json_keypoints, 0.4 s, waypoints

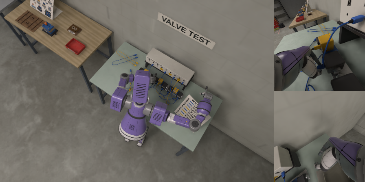R 421 -522 324, 30 54 -79, 38 -82 -42, 14, tips 15 27 124, 15 68 125, 7 43 74, -10 40 66. L 505 52 63, 25 -19 -95, -18 -97 14, 3, tips 10 -37 122, 15 -65 126, 7 -45 63, -10 -43 56. Base. Camera -582 -171 2198, 39 12 -91, 35 -94 2
{"right": {"points": [385.7, -587.4, 418.7, 414.7, -508.2, 331.6, 427.7, -536.0, 317.3], "thumb": [15.2, 26.8, 123.8], "index": [15.2, 68.0, 125.1], "middle": [6.6, 43.3, 73.5], "ring": [-9.9, 39.7, 66.1]}, "left": {"points": [474.1, 73.9, 176.7, 502.5, 40.5, 64.5, 506.6, 62.7, 61.2], "thumb": [9.7, -37.1, 122.4], "index": [15.1, -65.0, 125.8], "middle": [6.6, -44.7, 62.8], "ring": [-10.1, -42.7, 55.9]}, "base": [0.0, 0.0, 0.000]}

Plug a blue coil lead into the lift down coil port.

{"right": {"points": [385.5, -587.4, 418.8, 414.6, -508.2, 331.8, 427.6, -535.9, 317.4], "thumb": [15.4, 26.7, 123.8], "index": [15.1, 67.6, 125.0], "middle": [6.6, 43.4, 73.7], "ring": [-9.9, 39.8, 65.4]}, "left": {"points": [470.3, 75.9, 175.7, 498.1, 37.4, 64.2, 503.8, 70.3, 59.4], "thumb": [13.8, -27.2, 124.4], "index": [15.1, -67.6, 126.0], "middle": [6.6, -44.7, 70.2], "ring": [-10.0, -40.8, 64.0]}, "base": [0.1, 0.1, 0.000]}
